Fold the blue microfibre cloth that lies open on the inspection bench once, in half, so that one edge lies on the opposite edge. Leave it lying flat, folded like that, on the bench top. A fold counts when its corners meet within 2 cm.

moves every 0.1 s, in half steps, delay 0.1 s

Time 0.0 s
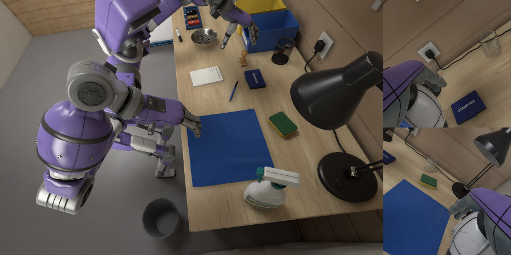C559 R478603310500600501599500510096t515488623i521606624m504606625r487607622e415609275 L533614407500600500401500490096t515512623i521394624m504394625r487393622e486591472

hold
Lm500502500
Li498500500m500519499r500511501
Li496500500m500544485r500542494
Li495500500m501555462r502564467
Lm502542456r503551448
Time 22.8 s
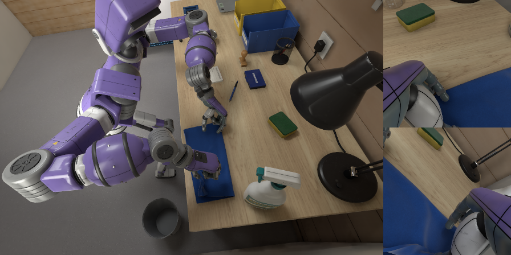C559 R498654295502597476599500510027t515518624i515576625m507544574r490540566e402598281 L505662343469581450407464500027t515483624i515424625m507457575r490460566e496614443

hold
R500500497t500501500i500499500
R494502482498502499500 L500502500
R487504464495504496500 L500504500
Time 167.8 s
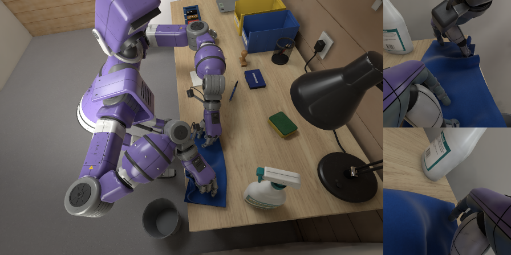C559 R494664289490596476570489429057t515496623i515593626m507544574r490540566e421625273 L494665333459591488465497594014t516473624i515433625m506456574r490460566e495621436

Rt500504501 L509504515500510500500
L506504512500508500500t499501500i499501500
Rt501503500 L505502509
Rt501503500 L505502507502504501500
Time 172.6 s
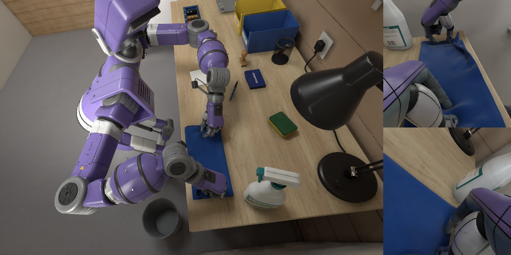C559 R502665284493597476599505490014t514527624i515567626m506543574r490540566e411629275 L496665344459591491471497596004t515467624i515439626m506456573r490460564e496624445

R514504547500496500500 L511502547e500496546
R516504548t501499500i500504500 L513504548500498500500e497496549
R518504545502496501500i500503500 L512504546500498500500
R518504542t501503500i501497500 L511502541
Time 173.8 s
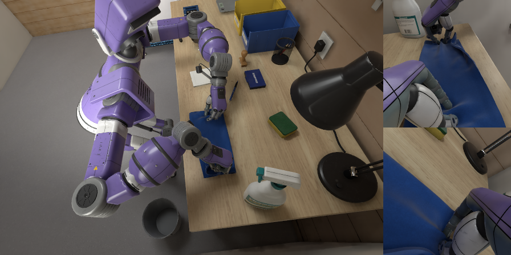C559 R508666303494597476600505494000t515536622i516557623m506543569r490540561e425626273 L501665362459590489467497594003t516467624i516440626m506456573r490460565e495624462

Rt500498501m500501499r500501499
Ri499503501m500500501r500501501 Li500501500
R501500498t500496501i499505501m500500502r500500503 L502500501t500504500i500497500
Rt500493501i499508502m500500505r500499506 Lt499507501i499493500m500500501r500500501
R501498498t500492501i499509501m500500505 L500498500t499508501i499491500
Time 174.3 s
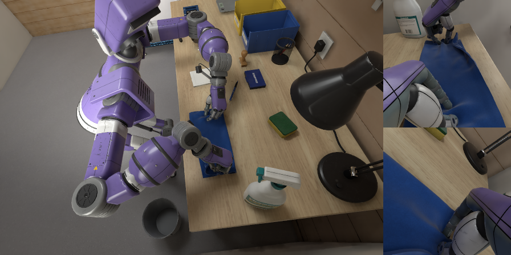C559 R508665303494597476600505495002t515534623i516559624m506544568r490541560e425626273 L501665362459590489467497594004t516467624i516440626m506456573r490460565e495624462

R500492500t500493501i499508501m500500505r500499504 L500492500t499507500i499491500
R500478500t501494500i500507500m500500502r500500502 L500480500498500499500t500506500i500493500
R502466501500500503500t501497500m500500502 L507468488494498498500t500497500i500502500
R502454501499500507500t501500500i500501500 L521460461485494496500t501484497i501513497m500500499r500500499
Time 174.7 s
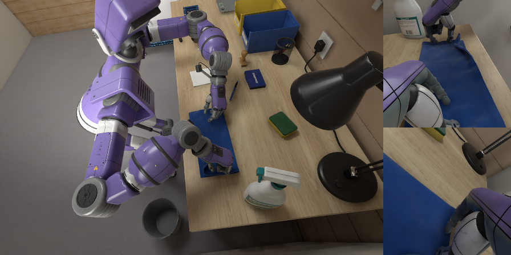C559 R508663303494597476600505495015t515526625i515568625m507544573r490540566e426626273 L501664362459591489467497594017t515476624i515430625m507456574r490460566e495623462

R496458505503500512500t500497500i500503500 L533458439481492495500t502472492i503525492m500500497r500500497e506494464
R483470509506500518500t500495500i500504500 L539458431478490495500t500499500i500499500m500500501r500500501e505494461
R470482512510500520500 L536464429479488494500t499504502i499495503r500500501
R463486514510500520500 L528484425482488494500i499494504
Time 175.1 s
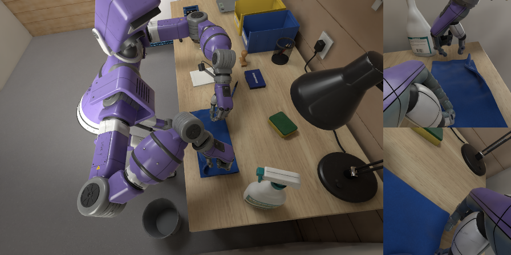C559 R507655304486597478599513495020t515522624i515572625m507544574r490540566e430624273 L507655351463590476462509592000t516458621i517446622m507456572r490460564e496622456

R463486514511500519500 L522498421482488494500t500500501
R464488513510502520500 L521508422484488495500t500497501i500505500
R471490511509502517500 L521510422485486493500t500496501i500506500e499506440
R485494506505500509500 L521508422487486494500t500496500i500506500
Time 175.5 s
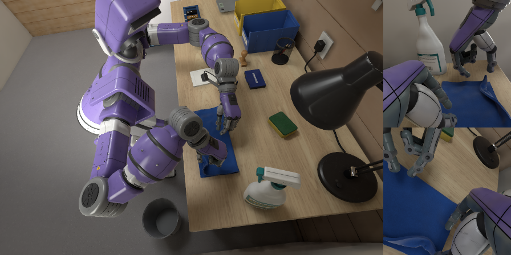C559 R499652307473595485596527496024t515520624i515574625m507544574r490540566e431624273 L513653335469587463456521587001t515464624i516440626m507456575r490460566e496624445

L519508421485488493500t500495500i501506500
L519508421484488495500t501497499i501505499
L517508437488490496500t501487496i502513495m500500498r500500499
L510504465t503475489i505524488m500500497r500500497
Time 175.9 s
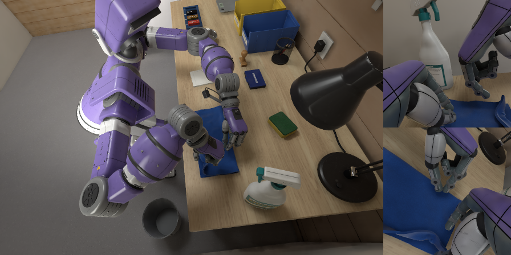C559 R497652308469594487595531497024t515520624i515574625m507544574r490540566e432624273 L517654318475584452449531580000t515460625i516447626m507456575r490460566e495627432

Lt504467483i507531482m500500497
L500500500498498499500m500500497r500500497
Lm500500497r500500497
Lm500500497
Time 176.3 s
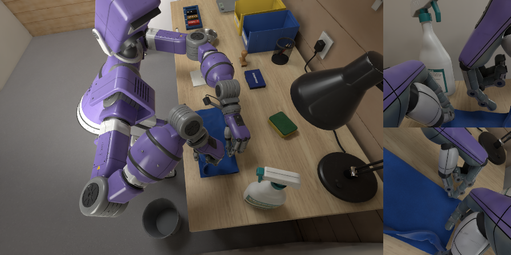C559 R497652308469594487595531497024t515520624i515574625m507544574r490540566e432624273 L519655314478583449448534578000t513457624i517449625m507456571r490460563e494628428

Lm500500497r500500497
R499506502 L501508496m500500497r500499497
R501518506 L500524490m500500497
R499530507 L500538484m500500497r500499498e494518482
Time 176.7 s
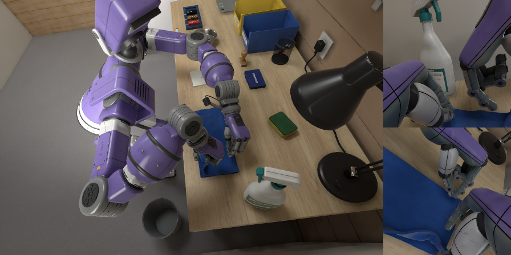C559 R497652308469594487595531497024t515520624i515574625m507544574r490540566e431624273 L519656313478583449448534578000t513456623i517449625m507456567r490459559e494628428

R498534509 L501542486m500500497r500499498e494518482
R498534509 L501536488
R498528509e494494498 L501526493m500499498r500499499
R496522505 L501516496r500499499
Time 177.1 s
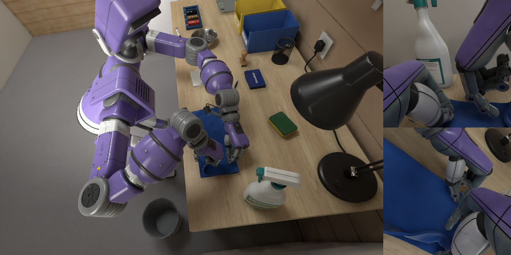C559 R496659310469594487595531497024t515520624i515574625m507544574r490540566e430624273 L519664311478583449448534578000t513456623i517449625m507456564r490458557e492632425

R496516502 L501510498
R494510501 L500508500
R491506498
R487502497
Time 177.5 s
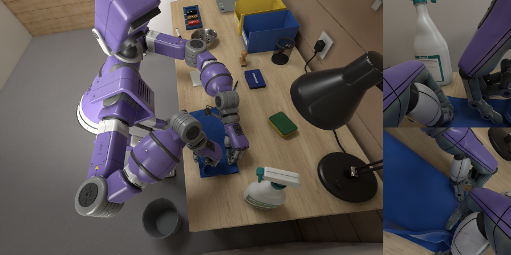C559 R495662310469594487595531497024t515520624i515574625m507544574r490540566e429624273 L519665310478583448447534578000t513456623i517449625m507455563r490457556e492633424

R485500496
R486500499
R487500497
R487500497
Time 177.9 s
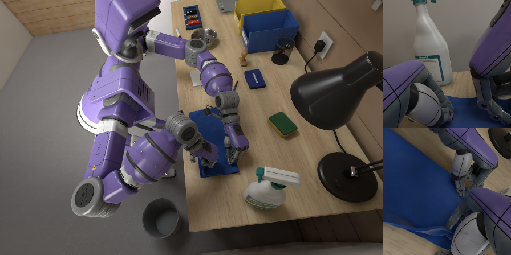C559 R492662310469594487595530497024t515520624i515574625m507544574r490540566e426625273 L519665310478583448447534578000t513456623i517449625m507455563r490457556e492633424

R487500494
R490500497
R494500498
Ri500497500
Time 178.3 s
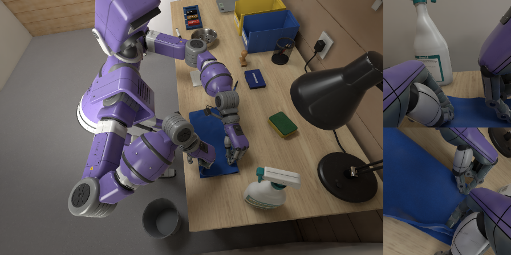C559 R490662309470594487595530497026t515520624i515577625m507544574r490540566e423626273 L519665310478583448447534578000t513456623i517449625m507455563r490457556e492633424

hold
Ri500496500
Ri500495500 L500504500
R497500500 L500506500
R494500498i500495500 L500508500
R490500497 Li507531482
R488500496i500495499 L501508498
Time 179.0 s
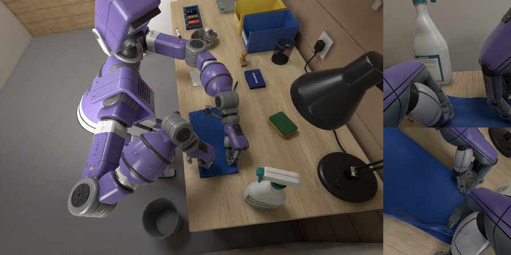C559 R490662309469594487595530497026t515519624i515576626m507544574r490540566e422626273 L519665310478583448447534578000t514456623i517448625m507455563r490457556e492633424

R488500496i500495499
R489500494
R489500494
R491500495 L500508500
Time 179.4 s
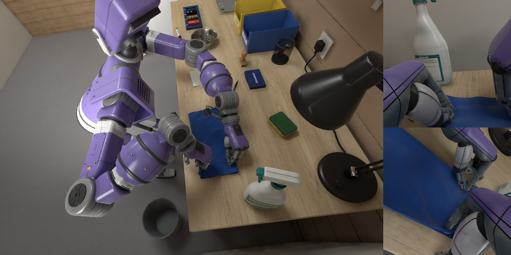C559 R487662308469594487595530497024t515519624i515573625m507544574r490540566e419627273 L519666310478583448447534578000t514456623i517448625m507455563r490457556e492634424

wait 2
Ri500498500
Ri500499500
R500502497
R498504496i501500500
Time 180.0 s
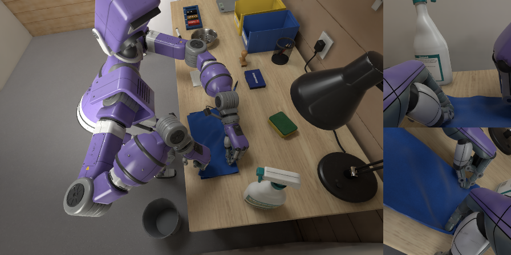C559 R486662308469594487595531497024t515519624i515572625m507544574r490540566e418628274 L519666310478583448447535578000t514455623i517448625m507455563r490457556e492634424

R496506492
R495504491
R493504489
R493502489i499499500
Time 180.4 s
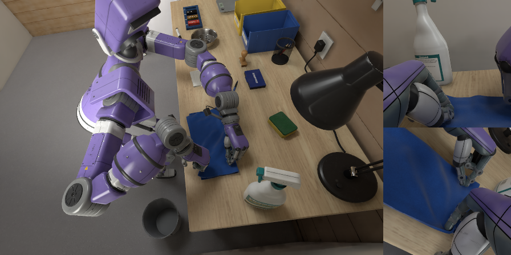C559 R485662306469594487595530497025t515519624i516574625m507544574r490540566e416628274 L519666310478583448447535578000t514455623i517448625m507455563r490457556e492634424

R495502491i499499500
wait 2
Ri500497499
hold
R498498499
R497490498i500496500
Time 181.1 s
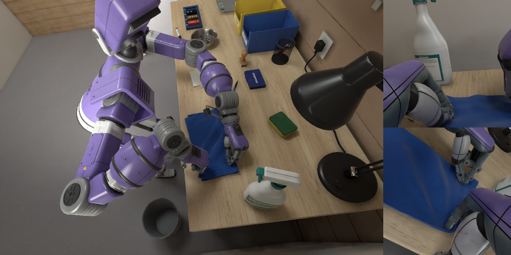C559 R485662305470594487595530497025t515519624i515576625m507544574r490540566e415629274 L519666310478583448447535578000t514455623i517448625m507455563r490457556e492634424

R502478497
R514464496
R530454498
R546456500
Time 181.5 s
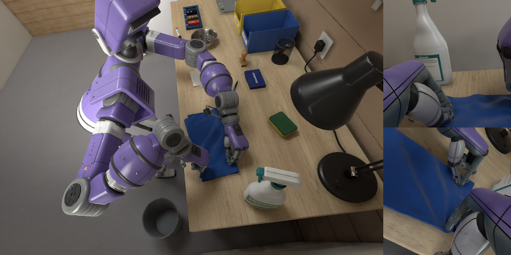C559 R485658305469594487595531497024t515519624i515573625m507544574r490540566e417628274 L519666310478583448447535578000t514455623i517448625m507455563r490457556e492634424

R545466505i500501500
R526484503i500502500
hold
hold
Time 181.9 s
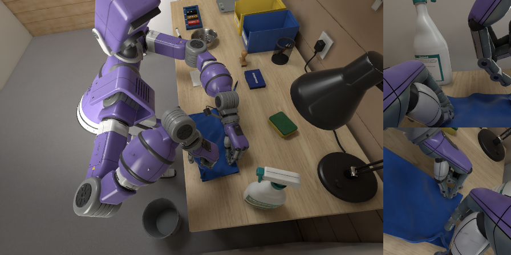C559 R493651305469594487595531497024t515519624i515573625m507544574r490540566e427625273 L519666310478583448447535578000t514455623i517448625m507455563r490457556e492634424

hold
hold
R509512492501496493500t500502500i500498500
R517524485500494484500t500505500i500495500
R516532487499494482500
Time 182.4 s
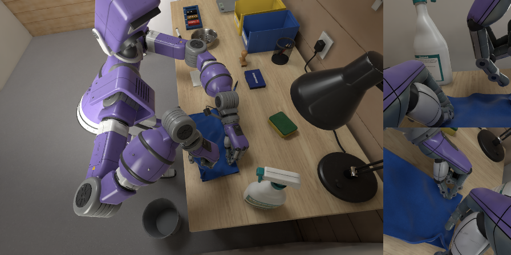C559 R493652305471595487596529498024t515520624i515574625m507544574r490540566e426625273 L519666310478583448447535578000t514455623i517448625m507455563r490457556e492634424

R511534493499498482500t500505500i500495500
R505532497500500487500t500502500i500498500
R501532498t500508498i501492498m500500498r500500498e479504504
R501526498t500501500i500498500m499500500r500499500e486494502
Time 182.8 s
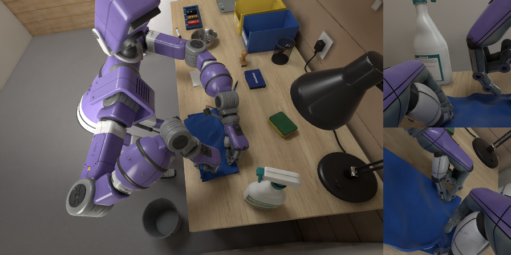C559 R496659303482597486598518500016t515525624i515568625m507544574r490540566e419628274 L519666310478583448447535578000t514455623i517448625m507455563r490457556e492634424

R501518498t500507498i501492498m500500498r500500499e492496501
R501510498t499497501i499503501m500500501r500500501
hold
Rt500496501
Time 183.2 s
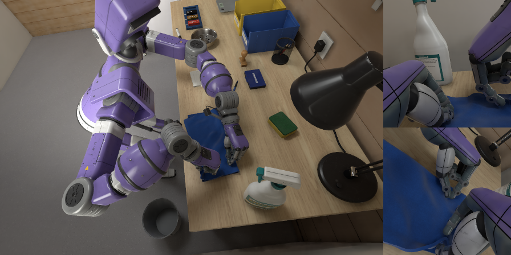C559 R496663303483598486598517500008t515530623i516563624m506543573r490540565e417628274 L519666310478583448447535578000t514455623i517448625m507455563r490457556e492634424

Rt500501500i500499500
Rt501507499i501493499m500500499r500500499
Rt500502500i500498500m499500500r500500501
R500502500t500505499i500496499r500500499
